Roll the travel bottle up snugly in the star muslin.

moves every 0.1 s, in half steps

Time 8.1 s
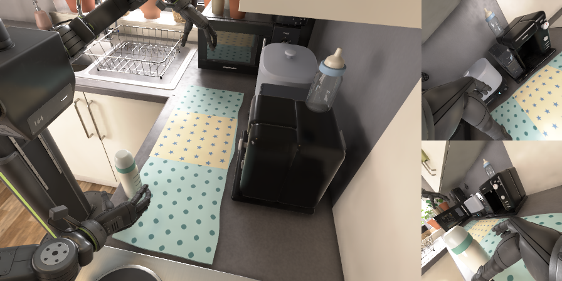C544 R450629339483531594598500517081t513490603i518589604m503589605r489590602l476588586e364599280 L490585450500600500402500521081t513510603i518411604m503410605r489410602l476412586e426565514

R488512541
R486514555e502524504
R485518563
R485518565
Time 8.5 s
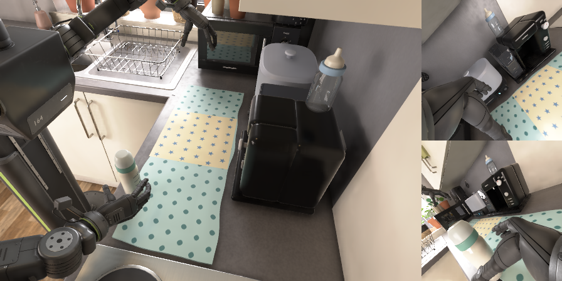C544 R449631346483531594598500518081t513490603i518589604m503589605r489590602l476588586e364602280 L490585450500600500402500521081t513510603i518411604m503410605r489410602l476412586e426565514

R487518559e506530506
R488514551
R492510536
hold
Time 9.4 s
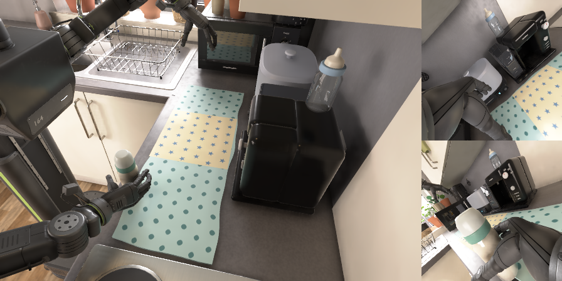C544 R447634355483531594598500517081t513490603i518589604m503589605r489590602l476588586e364606281 L490585450500600500402500521081t513510603i518411604m503410605r489410602l476412586e426565514

hold
Rt500504501i500494501m500495500r500495500l500497502
Rt500506500i500495500m500495500r500495500l500496502
Rt500506500i500495500m500495500r500495500
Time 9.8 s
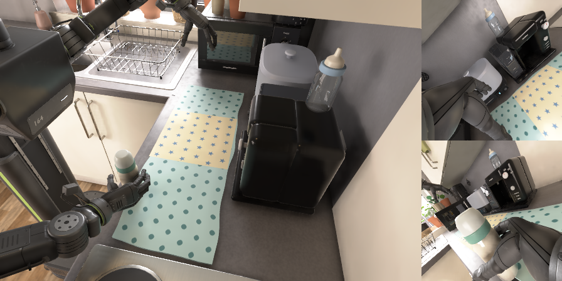C544 R447634355483531594598500517072t513497605i518580606m503582605r490582602l476583589e364606281 L490585450500600500402500521081t513510603i518411604m503410605r489410602l476412586e426565514

Ri500496500m500495500r500495500l500497502
Rt500505500i500496500m500495500r500495500
Rt500505500i500496500m500495500r500495500l501496501
Rt500505500i500496500m500495500r500495500l500495502
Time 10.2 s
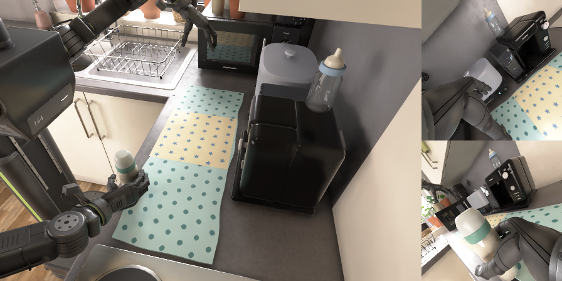C544 R447634355483531594598500517060t513503604i518575605m503576605r490576602l477577591e364606281 L490585450500600500402500521081t513510603i518411604m503410605r489410602l476412586e426565514

Rt500505500i500496500m500495500r500495500l500494501
Rt500505500i500496500m500495500r500495500l500495500
Rt500505500i500496500m500495500r500501500l500496500
Rt500505500i500496500m500495500r500502500l500495500
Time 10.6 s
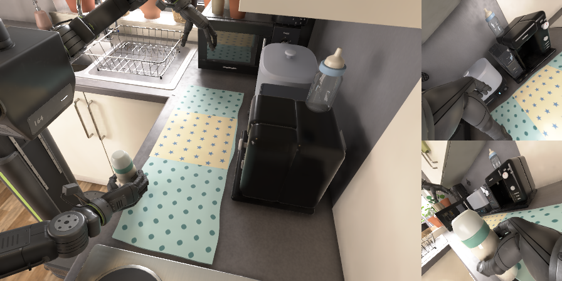C544 R447634355483531594598500517050t513508604i517570605m503571605r490573602l477570592e364606281 L490585450500600500402500521081t513510603i518411604m503410605r489410602l476412586e426565514

Rt500499500i500495500m499500500l500495500
Rt500499500i500495500l500496500
Rt500506500i500498500m500498500r500499500
Rt501521497i500493499m501495499r500498500
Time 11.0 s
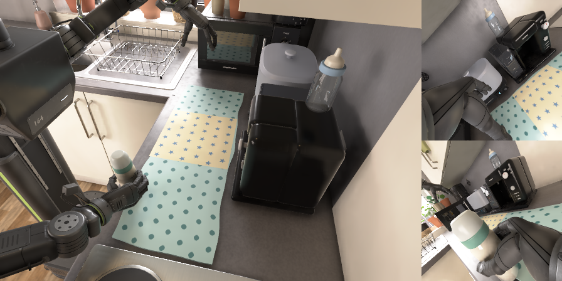C544 R447634355483531594598500517048t513508605i518568606m503570605r490573602l477566592e364606281 L490585450500600500402500521081t513510603i518411604m503410605r489410602l476412586e426565514

Rt502533493i500487498m501491498r500496500
Rt502533492i500483497m500490498r500496500l500498500
Rt502533491i499481496m500487497r500495500
Rl501497500
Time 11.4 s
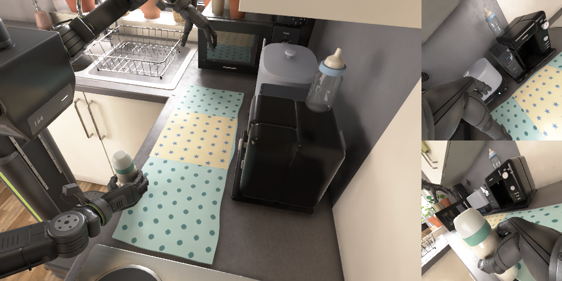C544 R447634355483531594598500517045t513511604i517567605m503570605r489571602l477566592e364606281 L490585450500600500402500521081t513510603i518411604m503410605r489410602l476412586e426565514

R498496500
R498494500m501488498l501497500e500508502
R498488500500498498500
R500482502
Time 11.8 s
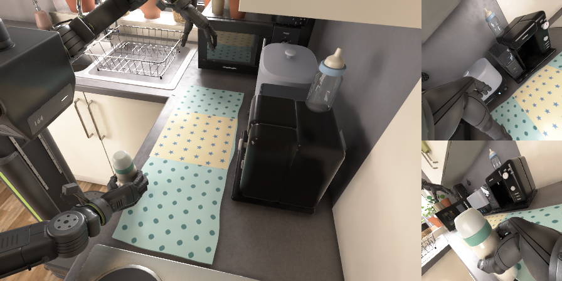C544 R447634355483531593598500518045t513511605i517567605m503569605r489571602l477565592e364607281 L490585450500600500402500521081t513510603i518411604m503410605r489410602l476412586e426565514

R502472504498498496500
R504466504496498496500
R504462506494496494500
R504460508492494492500
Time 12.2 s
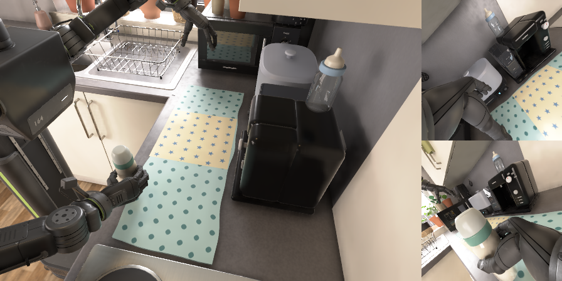C544 R448629355482534593598498519045t513511605i517567605m503569605r489571602l477565592e365606281 L490585450500600500402500521081t513510603i518411604m503410605r489410602l476412586e426565514

R507466512492492490500
R509472516489490488500
R513478519485490487500
R517482525483486483500
